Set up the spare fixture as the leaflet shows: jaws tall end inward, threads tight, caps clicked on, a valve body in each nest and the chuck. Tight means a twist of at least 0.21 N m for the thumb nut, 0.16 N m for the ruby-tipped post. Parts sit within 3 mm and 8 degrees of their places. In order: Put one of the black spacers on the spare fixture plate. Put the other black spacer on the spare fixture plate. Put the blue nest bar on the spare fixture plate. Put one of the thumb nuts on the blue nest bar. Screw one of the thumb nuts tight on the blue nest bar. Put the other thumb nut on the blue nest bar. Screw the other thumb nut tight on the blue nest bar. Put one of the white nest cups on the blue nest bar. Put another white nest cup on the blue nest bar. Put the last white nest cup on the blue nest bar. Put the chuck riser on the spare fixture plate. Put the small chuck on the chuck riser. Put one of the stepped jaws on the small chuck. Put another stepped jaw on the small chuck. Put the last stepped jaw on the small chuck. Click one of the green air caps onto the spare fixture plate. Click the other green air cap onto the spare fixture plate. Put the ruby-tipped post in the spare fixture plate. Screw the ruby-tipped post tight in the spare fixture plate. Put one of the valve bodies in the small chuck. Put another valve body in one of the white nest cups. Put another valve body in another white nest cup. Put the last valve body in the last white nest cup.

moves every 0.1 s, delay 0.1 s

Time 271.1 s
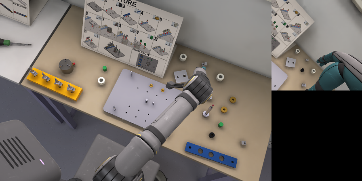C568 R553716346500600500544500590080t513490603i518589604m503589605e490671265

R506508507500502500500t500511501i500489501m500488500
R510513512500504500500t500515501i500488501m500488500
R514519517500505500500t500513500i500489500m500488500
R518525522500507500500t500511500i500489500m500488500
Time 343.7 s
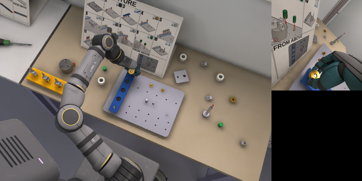C568 R498765383501600504589501455020t513526605i517558606m503559606e450717317

R503500497499521501500e515509516
R503499497499515501500
R502499497499509501500
hold
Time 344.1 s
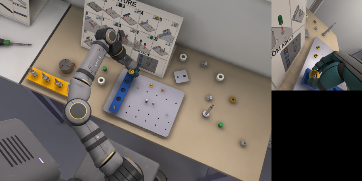C568 R498765383502600503578501437020t513526605i517557606m503559606e453719320

hold
hold
Rt498502500i500498500m500496499
Rt499501500i500499500m500499500
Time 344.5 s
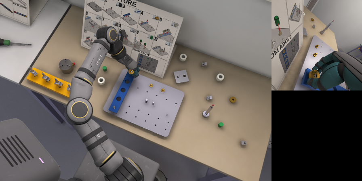C568 R498765383502600503576501435020t513526605i517558606m503559606e454720321

Rt500500499i500501500m500501500
R501500498t500501499i500502500m500502500
Rt500500499i500503500m500503500
Ri500503500m500503500
R501500499500500500500t500495500i500505500m500506500
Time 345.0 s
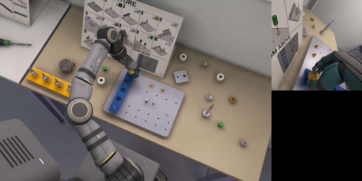C568 R498765383501600503576501434026t513522605i517560606m503561606e454720321

Rt500488499i500510499m500509499
Rt500486499i500507499m501506499
Rt500492500i500503500m501502499
Rt500498500
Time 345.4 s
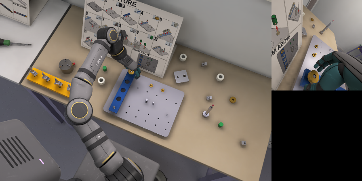C568 R498765383502600503575501434045t513510604i517568605m503569606e454720321

hold
R501499500500499500500t500502500
R501499499498493501500
R500498498497484501500
R500498498497469501500
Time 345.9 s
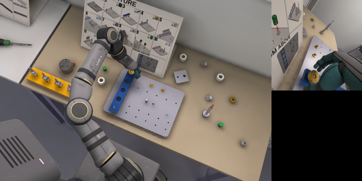C568 R499765383501600502577501436044t513511604i517567606m504568605e454719321

R500499499499456501500
R501499499499447500500
R501499499500443500500e475476457
R501499499500442499500
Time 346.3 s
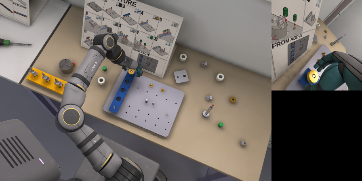C568 R498765382499600500598501479044t513511604i517567606m504568605e445713309

R501499499501442499500
R501499499501442499500
R501500499500442500500
R501501500500442500500
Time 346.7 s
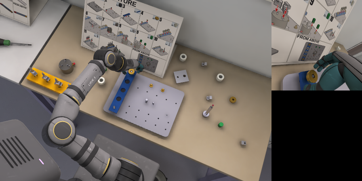C568 R498765382499600500590500543044t513511604i517567606m504568605e446699297

R501501500500442500500
R501502500500442500500
R501500499501443500500
R500498500501445500500e586468495
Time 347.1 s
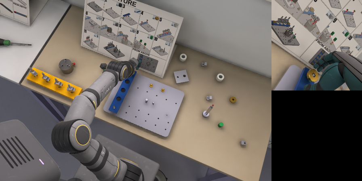C568 R498766382499600498553502585044t513511604i517567606m504568605e462683293

R501494501502448500500
R501494501502448500500
R501495502501446501500
R501497502501444502500
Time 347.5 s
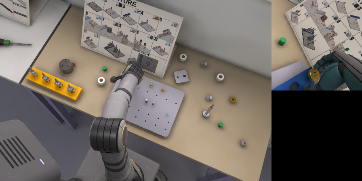C568 R498766381501600499496502600044t513511604i517567606m504568605e486675292

R500498502501442502500e512513532
R500499501500442502500
R500500501500441502500
R501501500499442502500
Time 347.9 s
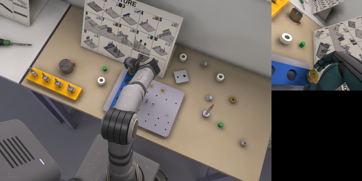C568 R498765382502600500431501573044t513511604i517567606m504568605e492680303

R502501500499442501500
R502500499499449501500
R502500499500460501500
R501500499499474501500
